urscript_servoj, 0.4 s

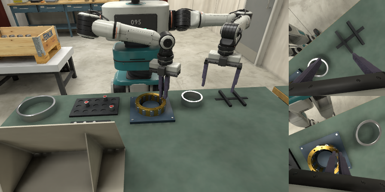R joints 100 -9 -102 87 -79 77 -58, 347 121 931, 0 0 -100, 47 88 0, 12. L joints 116 91 -115 128 91 -91 9, 316 384 953, 0 0 -100, 47 88 0, 122. Torso joints 382. Base. Camera 1078 24 1405, -84 1 -55, 2 100 -2
servoj([1.7411, -0.1615, -1.7829, 1.5190, -1.3823, 1.3463, -1.0096]) # right
rq_move(232) # right
servoj([2.0292, 1.5887, -2.0059, 2.2396, 1.5797, -1.5901, 0.1603]) # left
rq_move(13) # left
set_torso([0.382])
set_base([0.000, 0.000, 0.0000])

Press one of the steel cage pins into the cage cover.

servoj([1.7316, -0.1645, -1.7940, 1.5186, -1.3936, 1.3357, -1.0057]) # right
rq_move(255) # right
servoj([2.0289, 1.5870, -2.0060, 2.2364, 1.5810, -1.5899, 0.1586]) # left
